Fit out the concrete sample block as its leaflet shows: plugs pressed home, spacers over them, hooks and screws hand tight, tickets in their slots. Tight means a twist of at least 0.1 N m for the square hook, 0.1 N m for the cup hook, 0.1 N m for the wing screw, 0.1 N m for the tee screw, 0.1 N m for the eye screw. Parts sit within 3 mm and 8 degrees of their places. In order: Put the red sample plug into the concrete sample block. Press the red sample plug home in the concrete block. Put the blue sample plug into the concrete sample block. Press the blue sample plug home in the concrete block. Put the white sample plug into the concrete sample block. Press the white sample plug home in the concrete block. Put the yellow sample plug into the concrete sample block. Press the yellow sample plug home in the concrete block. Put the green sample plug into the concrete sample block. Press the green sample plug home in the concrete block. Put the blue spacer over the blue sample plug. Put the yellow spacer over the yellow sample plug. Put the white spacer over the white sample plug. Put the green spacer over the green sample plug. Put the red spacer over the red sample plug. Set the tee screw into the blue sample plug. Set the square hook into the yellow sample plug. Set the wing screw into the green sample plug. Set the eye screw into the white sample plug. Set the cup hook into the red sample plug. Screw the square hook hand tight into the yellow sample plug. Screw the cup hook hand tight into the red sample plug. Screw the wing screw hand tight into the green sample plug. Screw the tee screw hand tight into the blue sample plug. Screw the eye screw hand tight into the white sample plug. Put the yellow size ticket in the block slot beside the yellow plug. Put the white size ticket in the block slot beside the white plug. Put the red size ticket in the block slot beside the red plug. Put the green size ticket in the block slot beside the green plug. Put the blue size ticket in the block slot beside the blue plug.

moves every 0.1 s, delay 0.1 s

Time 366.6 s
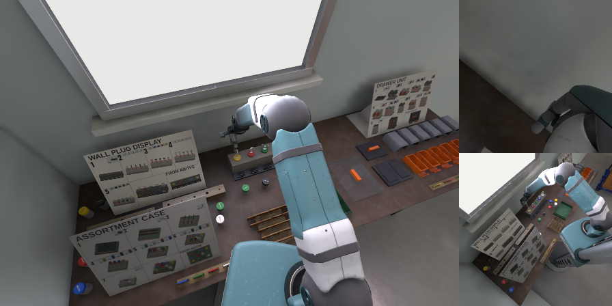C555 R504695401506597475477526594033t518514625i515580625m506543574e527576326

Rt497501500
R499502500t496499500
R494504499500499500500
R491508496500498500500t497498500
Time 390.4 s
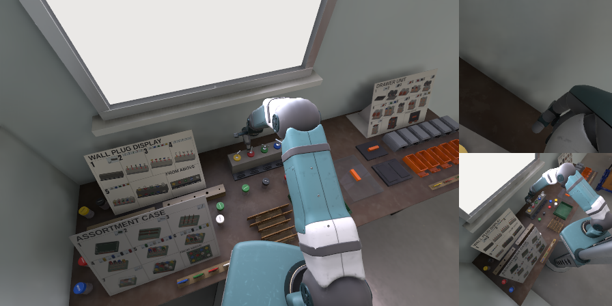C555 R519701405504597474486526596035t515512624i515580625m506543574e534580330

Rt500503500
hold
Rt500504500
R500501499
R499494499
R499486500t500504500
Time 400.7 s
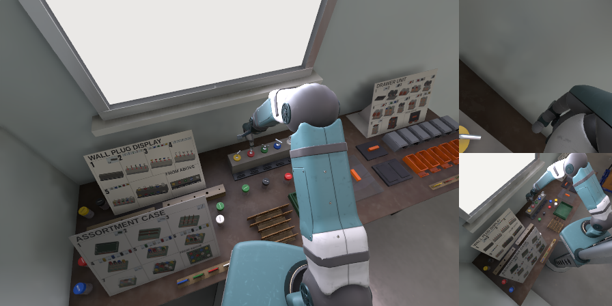C555 R520689402507598480480521596033t515514625i515580625m506543574e535570324

R499524504
R500524500
R501520500500500500500
R501514500
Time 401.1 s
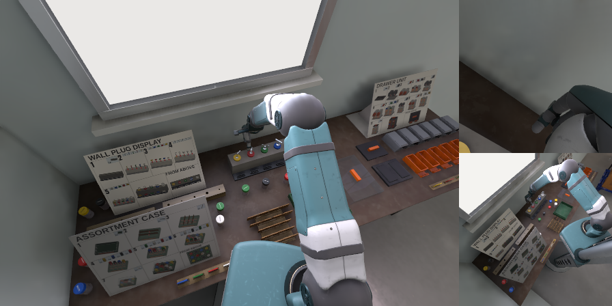C555 R519698403504597474486526595033t515514625i515580625m506543574e534578329

R501509501
R500505501
R500504500
R500504499t500501499
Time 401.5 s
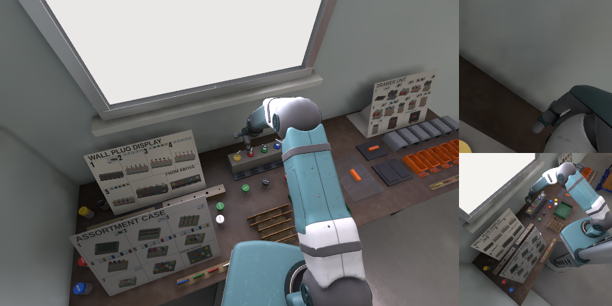C555 R519701404504596474486526595035t515512625i515580625m506543574e534580330

hold
hold
Rt500502500
R500502499
R500496499t500503500
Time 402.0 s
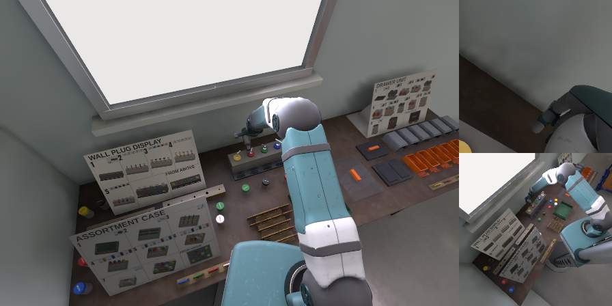C555 R519701404504596474486527595035t515512624i515580625m506543574e534580330

R500490499
R501485500t500501500
R501485502501501500500t500499500
R503491504
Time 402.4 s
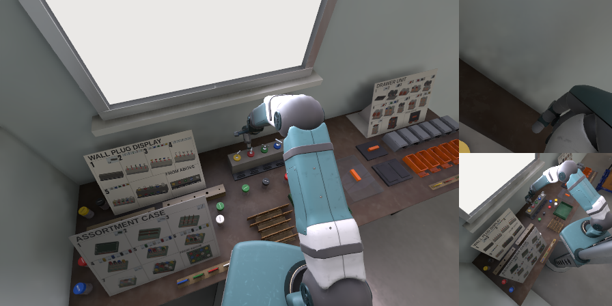C555 R520696404504597475486526596033t515514624i515580625m506543574e534576328

R505497505500501500500
R508499504500502500500
R511500502500502500500
R512501498500502500500
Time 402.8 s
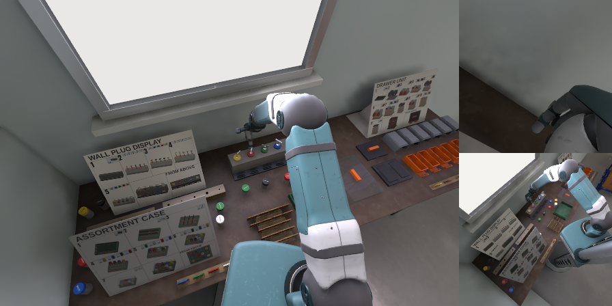C555 R523695405503597475488526596033t516513624i515580625m506543574e536576328

R512501495
R509501492500501500500
R505501490
R501500489
